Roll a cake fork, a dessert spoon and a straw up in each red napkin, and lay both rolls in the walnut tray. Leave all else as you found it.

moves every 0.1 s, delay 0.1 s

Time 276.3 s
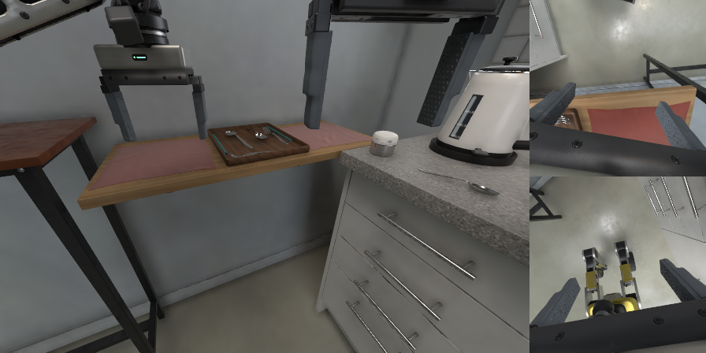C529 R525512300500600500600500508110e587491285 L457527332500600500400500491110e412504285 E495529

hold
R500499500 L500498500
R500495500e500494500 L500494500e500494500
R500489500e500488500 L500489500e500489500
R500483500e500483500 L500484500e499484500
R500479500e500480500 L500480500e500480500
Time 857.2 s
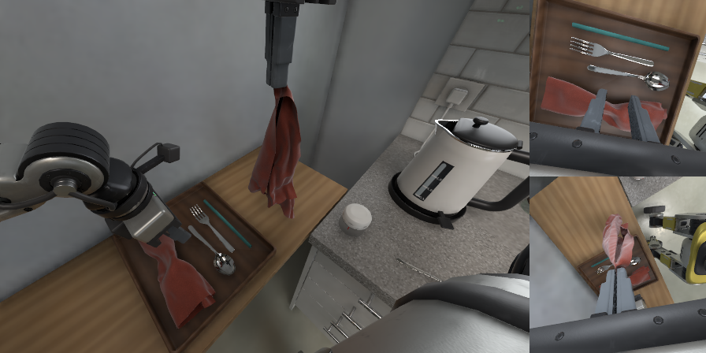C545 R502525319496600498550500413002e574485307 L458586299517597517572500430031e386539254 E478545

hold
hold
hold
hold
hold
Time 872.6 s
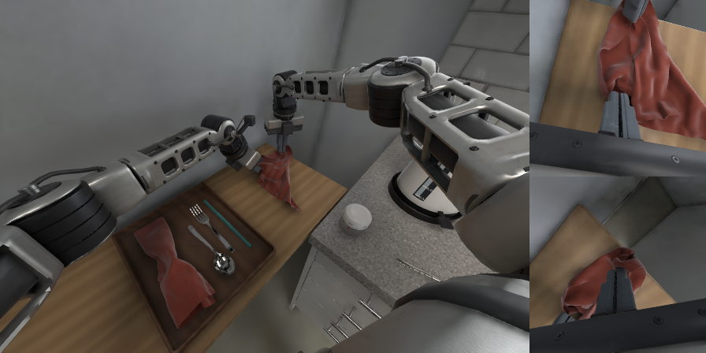C545 R512604387499600500597501525002e551531328 L492606365535587536571500430002e436551283 E478545

R499500501499510500500 L493494495498500502500
R498500500499512500500 L491494493497500502500
R498500501499513499500 L490495491497500502500
R499500501498514499500 L489498491497500503500
R499500500498514500500 L489499491497500503500
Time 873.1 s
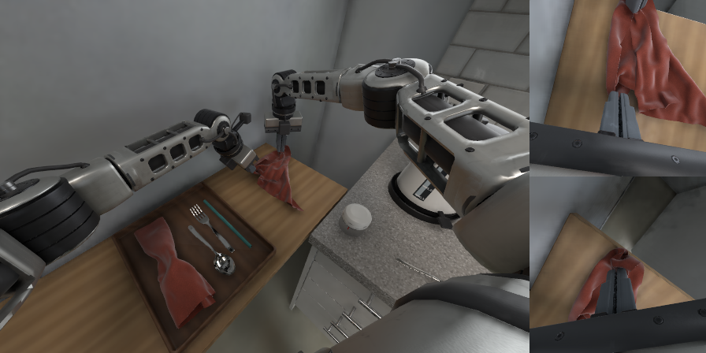C545 R512604387500600498600500504002e548533328 L487603361532589532572500430002e431549282 E478545

R499500500499514500500 L489500492496500504500
R498500501499514500500 L489500492496500504500
R498500501499513500500 L489500492496500503500
R498500500499511500500 L489500493497500503500
R499499500499508500500 L492499494498500502500
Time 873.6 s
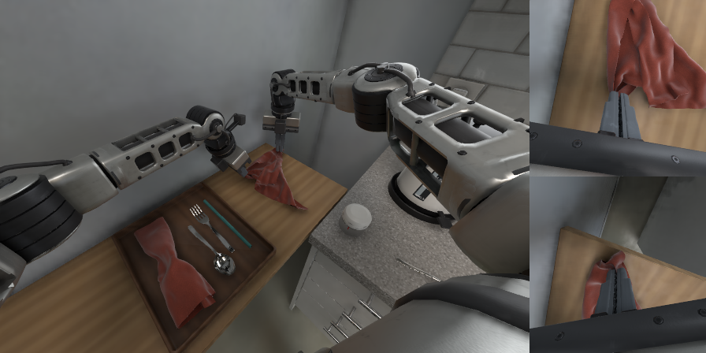C545 R511604387499600495598500479002e545534328 L481603357526593526572500430002e427548282 E478545

R500499500500506500500 L495499495498500502500
R500500500500503500500 L497500498
hold
hold
hold
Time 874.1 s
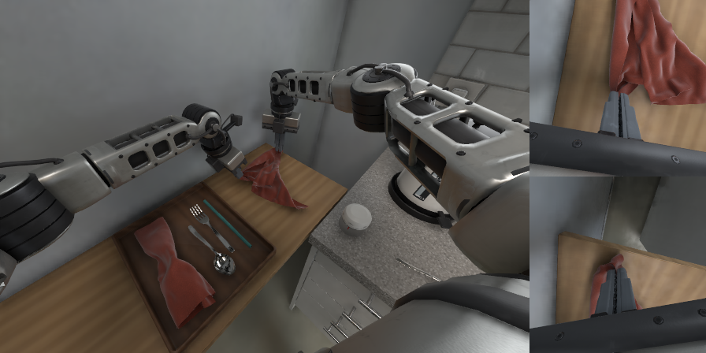C545 R511604387499600495596500472002e545534328 L479603355523594524572500430002e426547282 E478545

L499500499
L497500498
L496500497
L497500496
L497500496
L496500496
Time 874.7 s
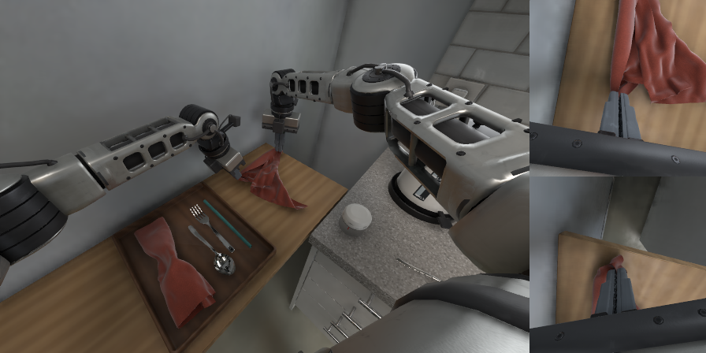C545 R511604387499600495596500472002e545534328 L478603354524594524572500430002e424548281 E478545

L496500496
L496500496
L496500496
L496501495
L496501496
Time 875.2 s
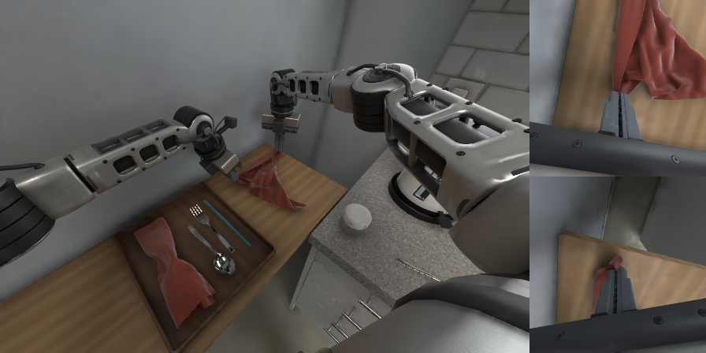C545 R511604387499600495596500472002e545534328 L476603352524594524572500430002e420548280 E478545

L495500497
L495500496
R500500500500500500500 L500500500500500500500
L502500502
hold
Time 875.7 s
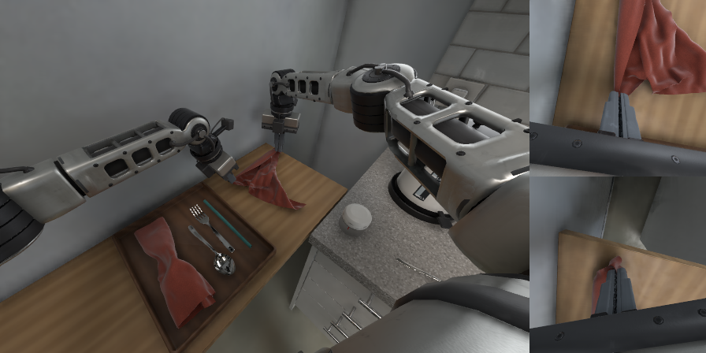C545 R510604387498600494596500472002e545534328 L475603351524594525572500430002e419548279 E478545

hold
hold
hold
R500501501500501500500 L500501500
R499502501500502500500 L499501500
R498503500500504500500 L497503500500500499500
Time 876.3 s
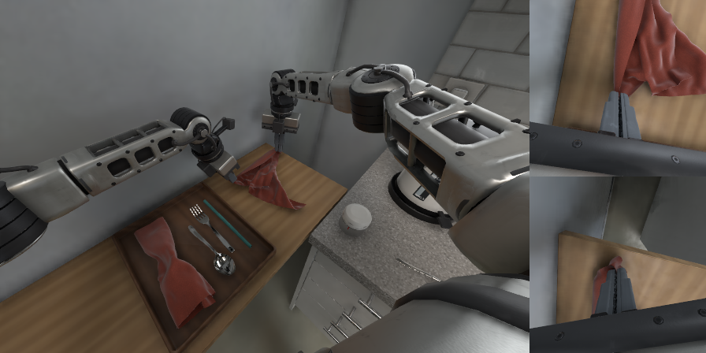C545 R510604387498600494596500471002e544534328 L475603351524594524572500430002e419548279 E478545

R497504500501505500500 L496504500501500499500
R496505500501505500500 L496504501501500499500
R496506500500505499500 L497503501501500499500
R497504500500504500500 L497502501
R498502500500502500500 L498501500501500500500
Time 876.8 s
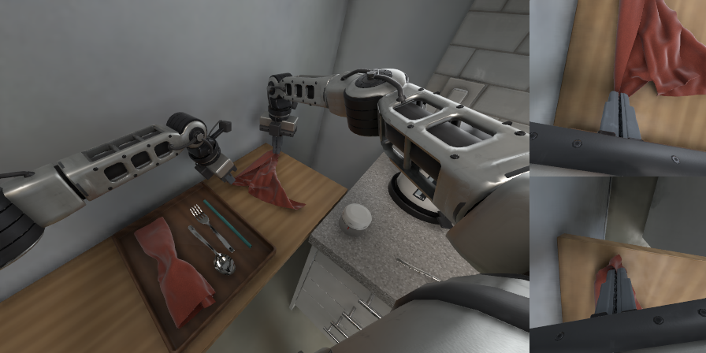C545 R508607387498600495593500463002e543536328 L473605351526593526572500430002e418550278 E478545

L499501500
hold
R500500500
hold
R500500500500501500515
R500500500500501500510
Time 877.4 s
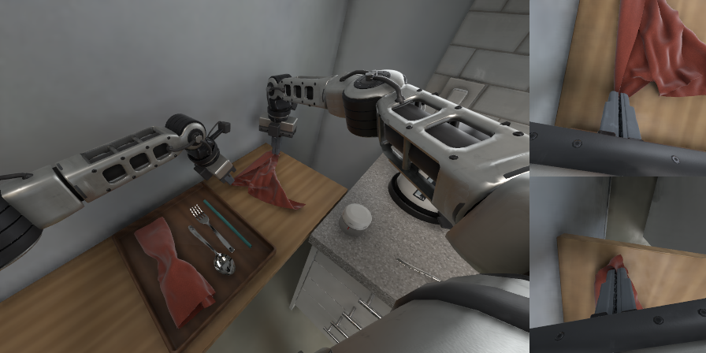C545 R508607387498600495593500462004e542536328 L473605351526593527572500430002e417550278 E478545

hold
hold
R500500500500500500512
hold
hold
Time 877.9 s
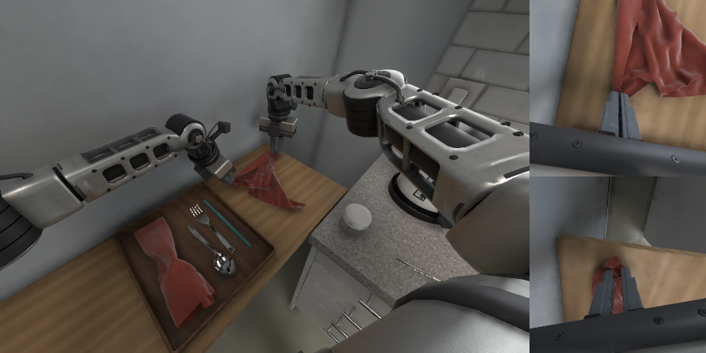C545 R508607387498600495592500461024e543536328 L473605351526593526572500430002e417550278 E478545

hold
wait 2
R500495500
R501489501501501500505 L500500500500500499500
R502484500501502500500 L501499500501500499500
R503482498500503500500 L500499500501500499500
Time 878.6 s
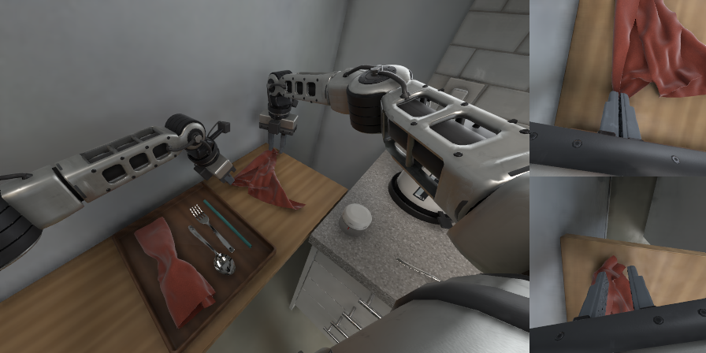C545 R509603387498600496592500460029e545533328 L473605351527593527572500430002e417550278 E478545

R501481494501505501500 L500500500501500499500
R500483488502507502500 L500500500502500498500
R499484480502508503500 L499500499502500498500
R497486473501508503500 L498500498502500498500
R496489470501508503504 L498500498502500498500
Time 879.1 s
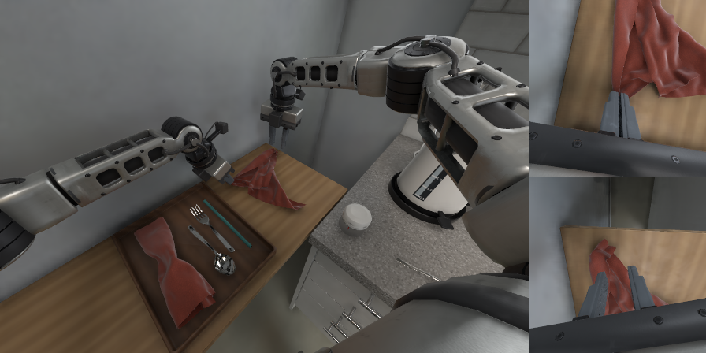C545 R508594379494600499586505449029e559523327 L473605351529591530572500430002e414551276 E478545

R496492469502508503500 L498500497502500498500
R496496470502508503497 L497500497502500498500
R496500471501506503500 L497500498502500498500
R495501472501505502500e515492494 L497500498502500498500
R495502472501505502500e511492495 L498500497502500498500
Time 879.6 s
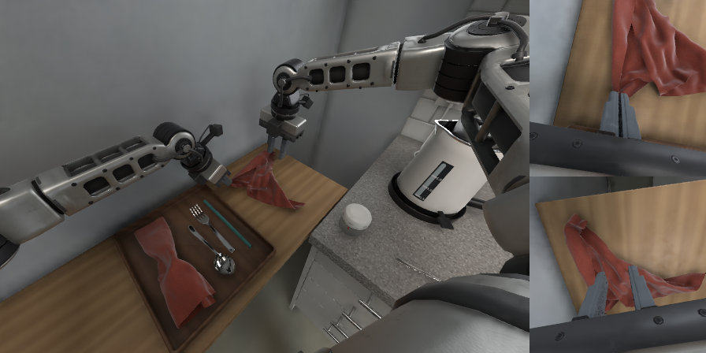C545 R506592363489599504578511438030e571518324 L471605350533588533572500430002e410553273 E478545

R495502472501505503500 L498500497502500498500
R495504473501504503500 L497501497502500498500
R496504475501504502500 L498500498
R496504478501504502500 L498500498501500499500
R497504483 L499500498501500498500
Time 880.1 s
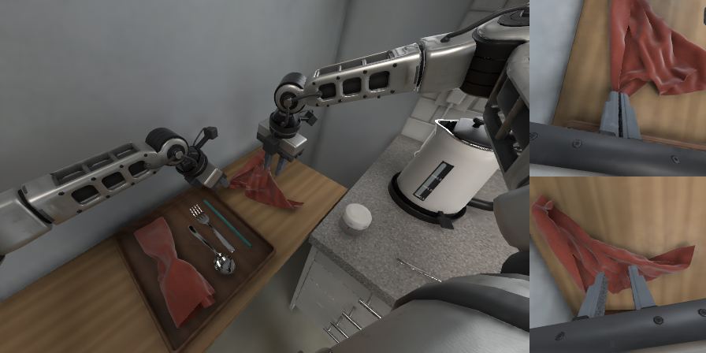C545 R504593349485599508572517432030e577517322 L470605348535586536572500430002e407554271 E478545

R497504488500502501500 L499500499501500499500
R498503494
hold
hold
hold
R499500500501497500500
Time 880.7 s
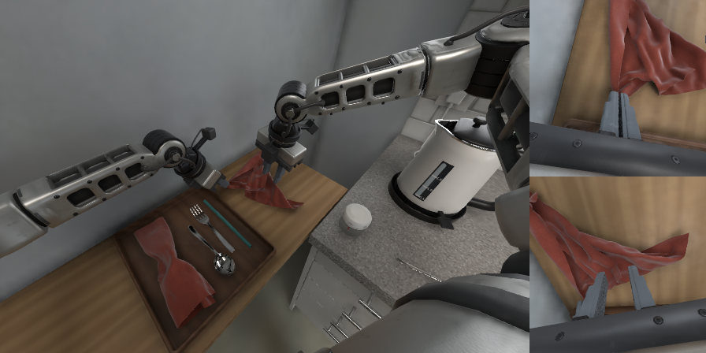C545 R503595345484598508570517431030e577517322 L470605348536586537572500430002e406554270 E478545

R498500500501495499504
R497500499502492499500
R497501498502489499500
R497501497502487498500
R496500497503486497500
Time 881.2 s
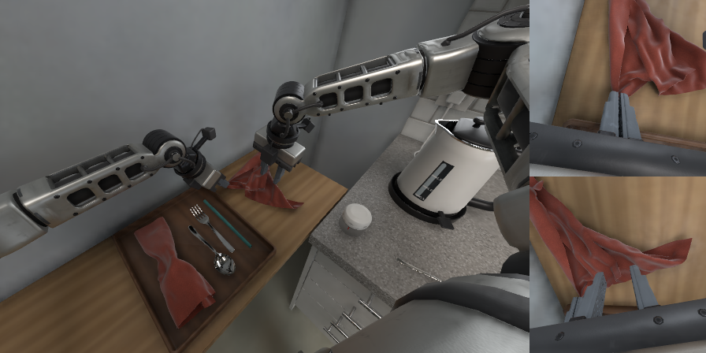C545 R502595345485598509580518443034e576517322 L470605348536586537572500430002e406554270 E478545

R496501497503486497500
R496502498503486498500e493498502
R496501498503485498500e495495501
R495500498503485498500
R495501498503485498500
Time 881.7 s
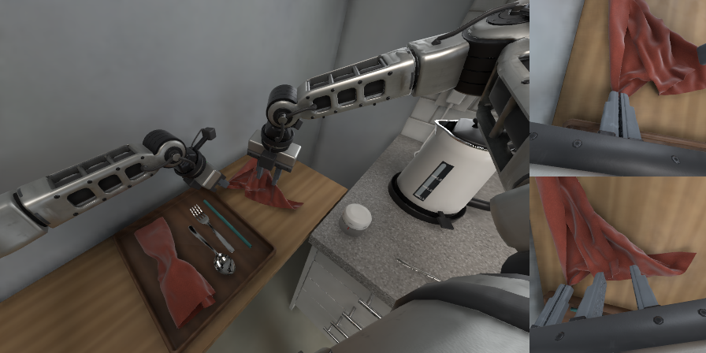C545 R499595343486598511593516468034e572516323 L470605348536586537572500430002e406554270 E478545

R495503498503485498500
R495504498503486498500
R495506497502486498500
R495509498502485498500
R495512499502486498500
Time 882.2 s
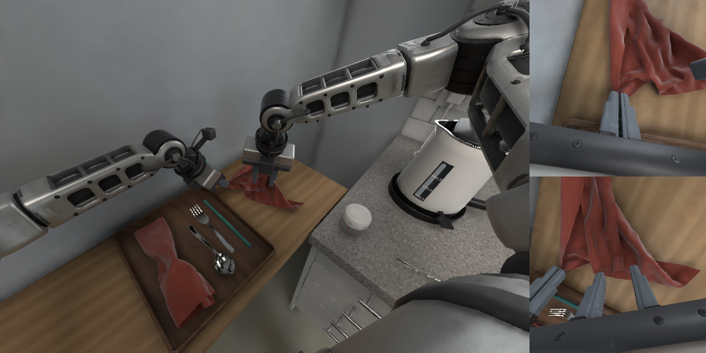C545 R496598342487598512599514496034e569517324 L470605348536586537572500430002e406554270 E478545

R496514500501491499500
R498513501
R500509500500499500500
R500506500
hold
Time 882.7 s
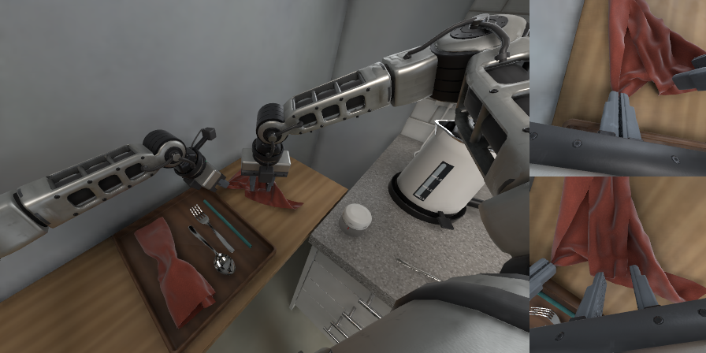C545 R495604342487598512599512508034e567520325 L470605348536586537572500430002e406554270 E478545

hold
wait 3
R500500501
R501500503500500500495
R501501503
R500501503500500500493
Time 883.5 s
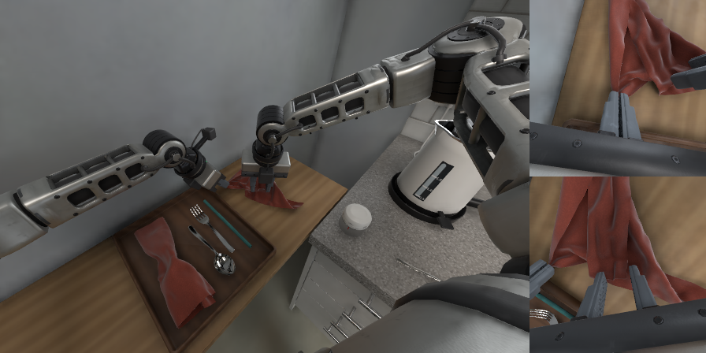C545 R495604343487598512599512507029e567520325 L470605348536586537572500430002e406554270 E478545

hold
R498500500500500500490
R498500499500500500490
R498500499500500500496
R498500499
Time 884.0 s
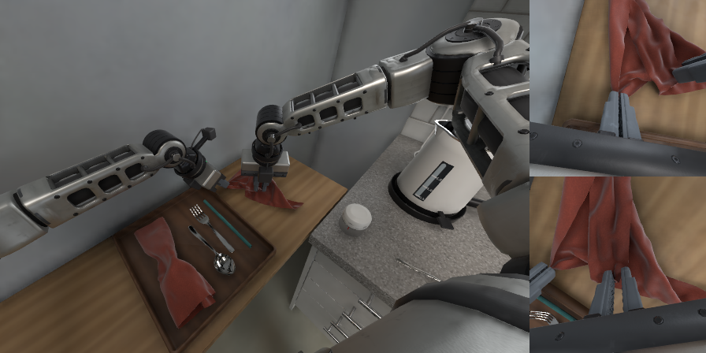C545 R495605343487598512599512507009e566520326 L470605348536586537572500430002e406554270 E478545

R498500500500500500495
R498500500
hold
hold
hold
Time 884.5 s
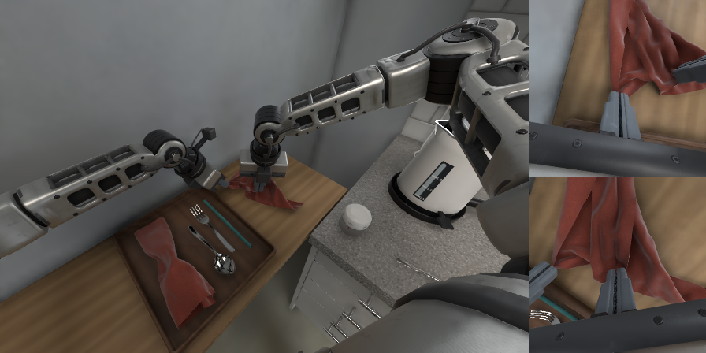C545 R494605343487598512599512507002e566520326 L470605348536586537572500430002e406554270 E478545

hold
R501497500500501500500
R502492501499502499500
R504486501499502499500 L500501500499500501500
R507483501499503499500
R509484500498505498500 L500500500498500502500
R511486499497506498500 L500500500498500502500
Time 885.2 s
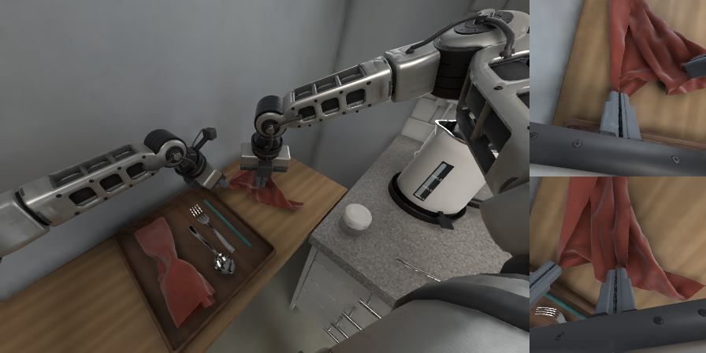C545 R496598344489599511599511503002e568517325 L470605348535587536572500430002e407554271 E478545

R514489501496507499500e511492495 L501500500498500502500
R518492503496509499500
R522493504496510498500 L500499501499500502500
R525493504496510498500 L499500501498500502500
R525495504496509499500 L500500500498500502500
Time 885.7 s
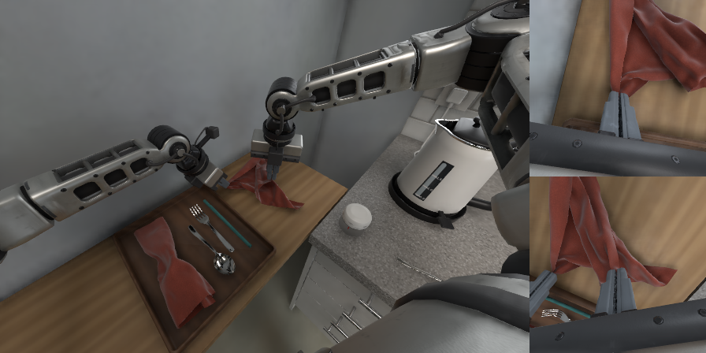C545 R506593345493600505599507487002e576515322 L470605348532589533571500430002e409552273 E478545

R525497504496509499500 L501500500498500502500
R524498504497510498500
R523499503497510498500 L500500500498500501500
R522501503498509499500 L500500500498500502500
R523503503498509499500 L500500501498500502500
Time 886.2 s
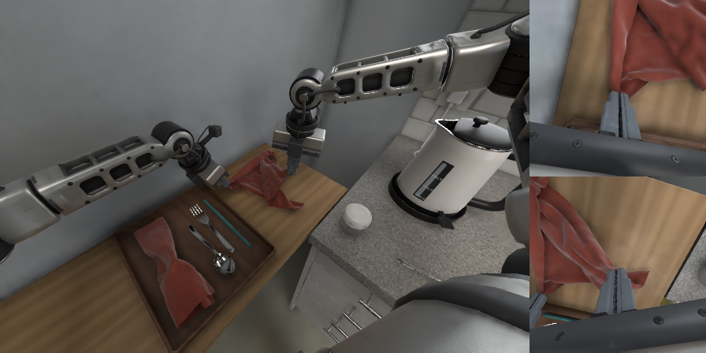C545 R519591347496600500595504469002e585516318 L470605348529591529572499430002e411551274 E478545

R522506503498509499500 L500500501499500502500
R520509502498509499500e511503494 L500500501499500502500
R520511502499509499500e510502494 L499501500498500502500
R521511502499509499500e513509493 L499501500498500501500
R520512501498508499500e513513493 L500500500498500501500
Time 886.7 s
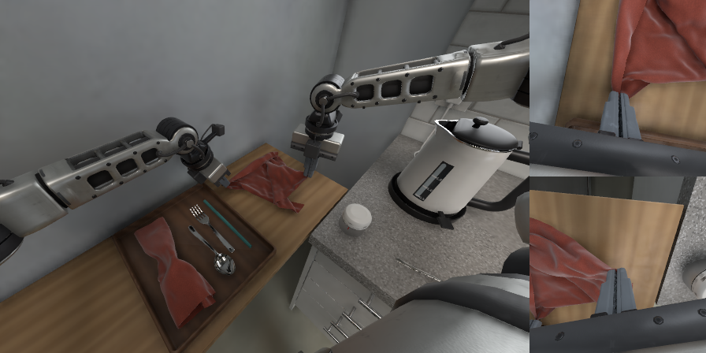C545 R531596348497600498588501453002e592519314 L470606349526593526572500430002e413550276 E478545

R517512501499507500500 L500500500
R512510501499506500500 L500501500499500502500
R507507500499504499500
R503504500
R500501500500501500500
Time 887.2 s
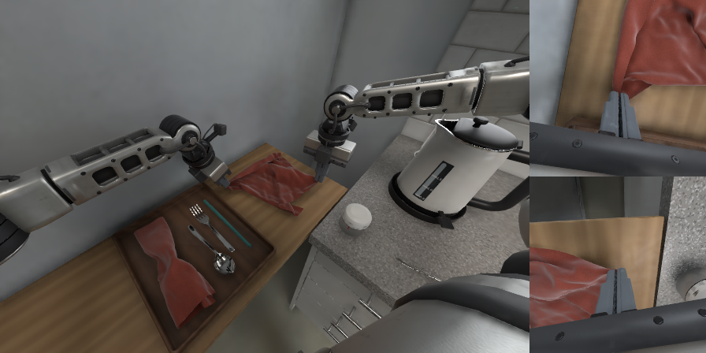C545 R538601348498600495583499444002e595522312 L470605349524594525572500430002e414550277 E478545

hold
R500500500
hold
R502501500
R504502500
R505502500
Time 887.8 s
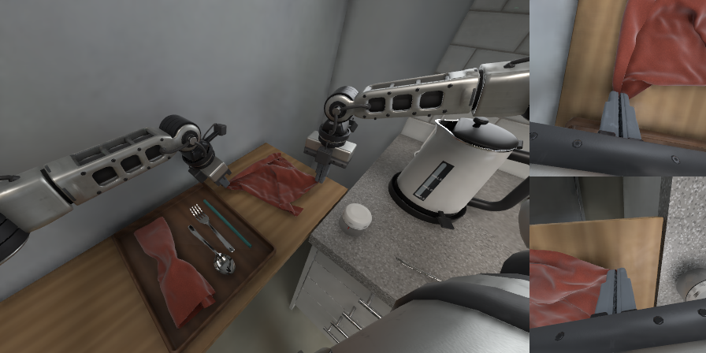C545 R538601348497600495582500443002e596523312 L470605349524594525572500430002e414550277 E478545

R505501501
R505501500
R505502500
R505502500
R505501500
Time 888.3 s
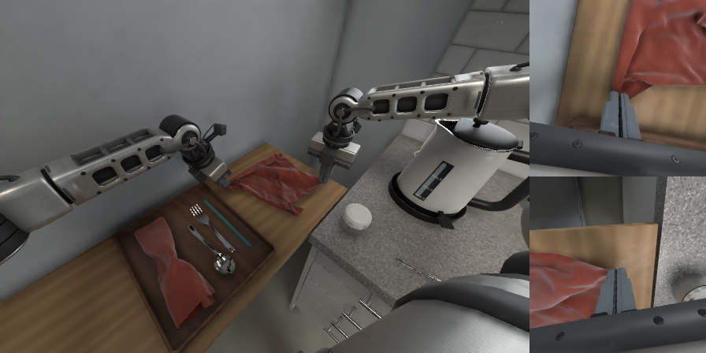C545 R541602348497600495582500443002e597523310 L470605349524594525572500430002e414550277 E478545

R505501500
R505501499
R505501500
R505501500
R505501500
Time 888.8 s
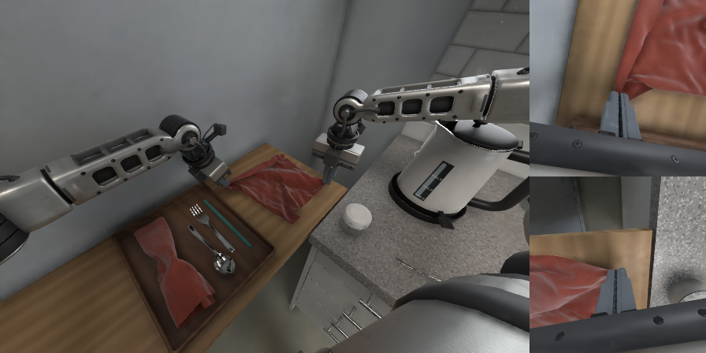C545 R543603348497600495582500443002e599524309 L470605349524594525572500430002e414550277 E478545

R505502499
R505502499
R505502500
R506502501
R506502501501499501500
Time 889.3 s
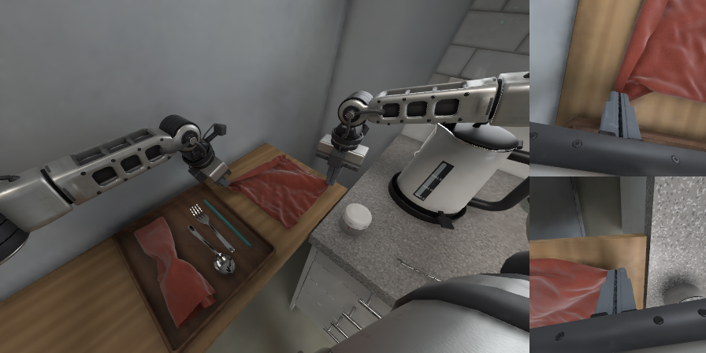C545 R546604348497600495582500443002e601525308 L470605349524594525572500430002e414550277 E478545

R505502501
R504502500500500500500
R503501500
hold
R500500500
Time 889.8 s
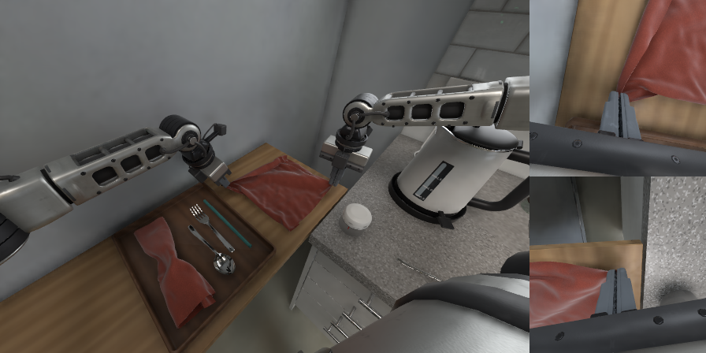C545 R549605348497600496583500444002e602525306 L470605349524594525572500430002e414550277 E478545

hold
hold
R501501500 L498500499
R503503499 L497500498
R503503499 L496500498
R503503498e503507498 L497500499
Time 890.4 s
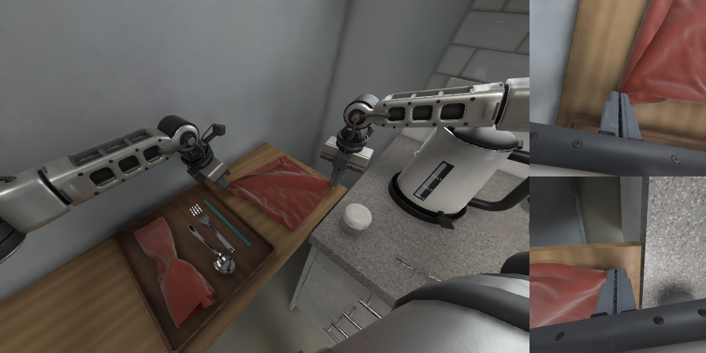C545 R549605348497600496583500444002e602526306 L469605348524594525572500430002e413550276 E478545

R503503498e502506498 L498500499
R504504499500501500500 L498500499
R502503500 L497500500499500500500
R502503499 L496500500
R502502499
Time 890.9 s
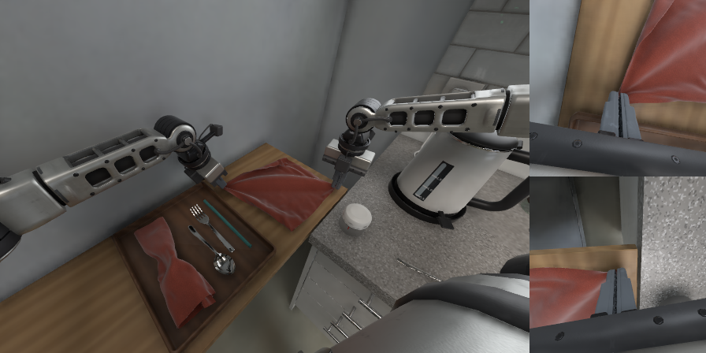C545 R551607347497600496582500443002e603527305 L467606348524594524572499430002e412550276 E478545

hold
R500500500
hold
hold
hold
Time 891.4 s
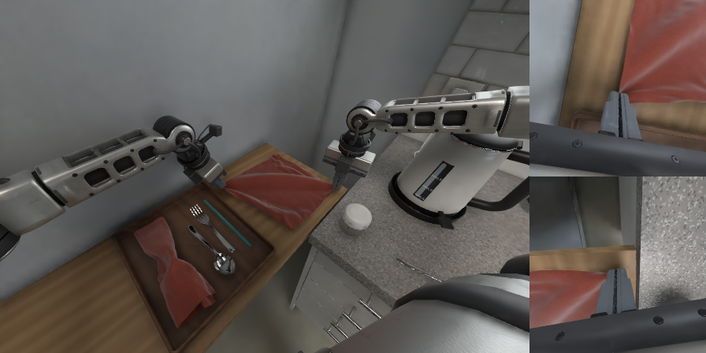C545 R551608347497600496582500443002e604528305 L467606348524594524572499430002e412550275 E478545

hold
hold
L500501500
L501503501
L502505501501500500500
L502505500501500500514
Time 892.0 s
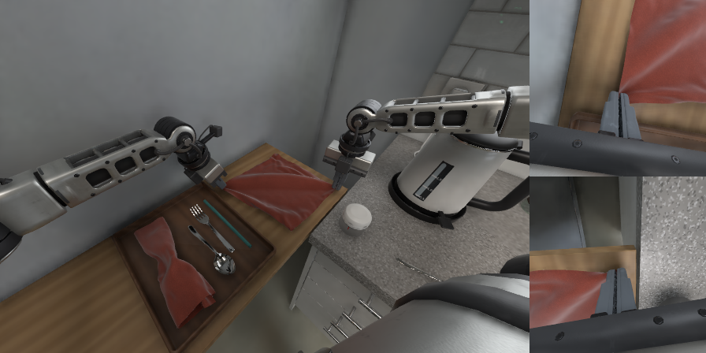C545 R551608347497600496582500443002e604528305 L468607348524594524572500430002e413550276 E478545

hold
hold
hold
hold
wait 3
R500500500498500501500 L499493499
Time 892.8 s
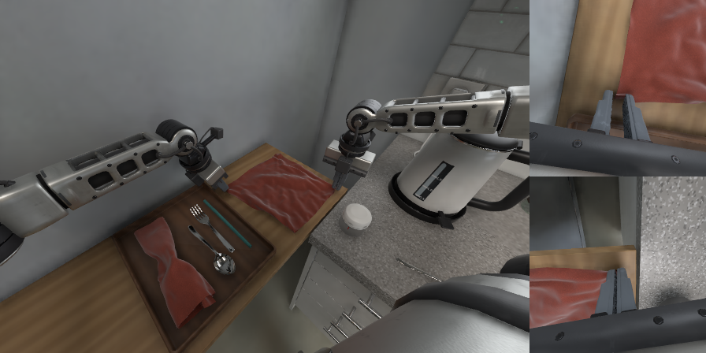C545 R551608347497600496582500443002e604528305 L468607348524594525572500430016e413551275 E478545

R500499499496501502500 L498486498500500500504
R499499499494501504500 L499482497499500501500
R499500499492501506500 L504481496498500502500
R500500499489502508500 L517480492498500502500
R500500499488502508500 L530482488497500502500
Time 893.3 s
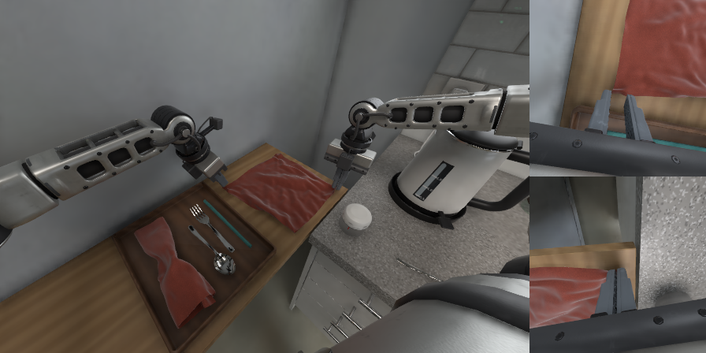C545 R551607347487598483581500441002e603528306 L470598345522595523572500430020e413546277 E478545

R500499499489502508500 L538488485497500503500
R500499499489502509500 L540494484497500503500
R500499500489502508500 L540498484497501502504
R500499500491502507500 L538499486498500502500
R500499500493501505500 L538500486498500502500
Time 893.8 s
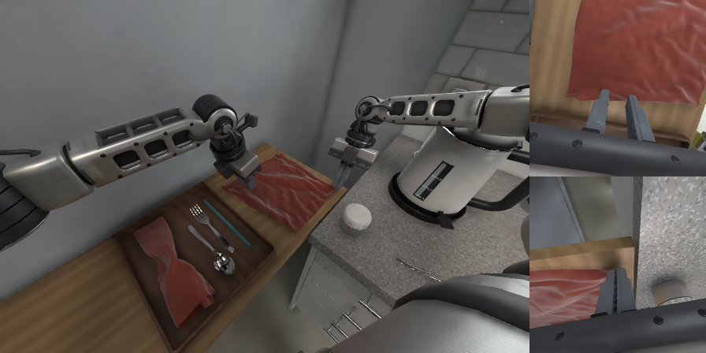C545 R551607347472589464579500439002e600531309 L492595337518597518572500430024e425543282 E478545

R500500500495501504500 L539501485498500502500
L539503487498500502500
R500500500 L538504488
L535503488498500501500
L530504489498500502500
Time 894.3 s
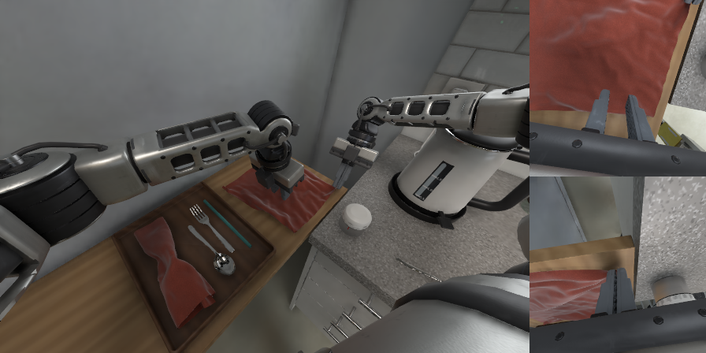C545 R551607347469587461578500438002e599531310 L512596330515598514572500430024e442542285 E478545

L524509491
L520513493499500501500
L514514495
L509513497499500501500
L504508499
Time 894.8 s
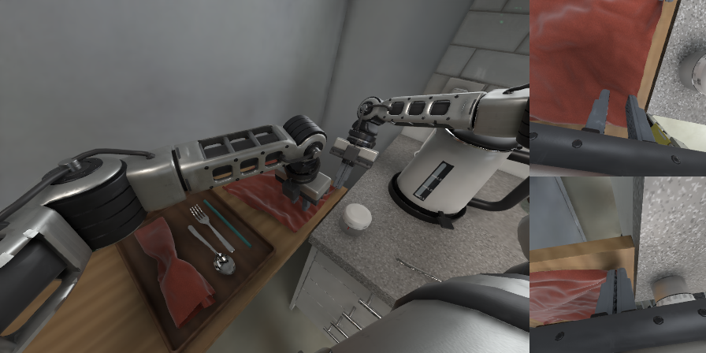C545 R551607347469587461578500438002e599531309 L522602327512599512572500430024e452545285 E478545

L502503499
hold
L500500500
hold
L501501499
L502503498
L503506496
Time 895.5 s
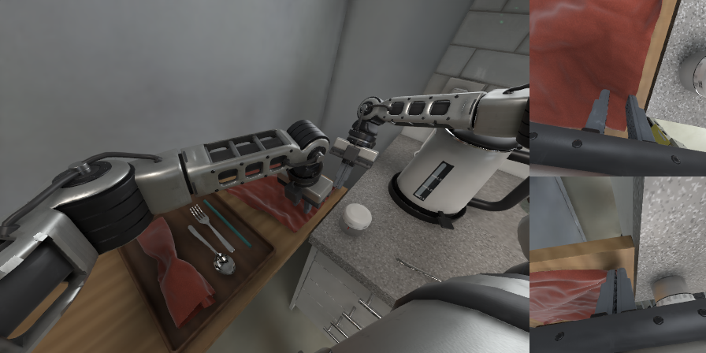C545 R551607347469587461578500438002e599531309 L523603326512599512572500430024e453545285 E478545

L503508495500501499500
L503509496
L502509498
L501507499
L500504499
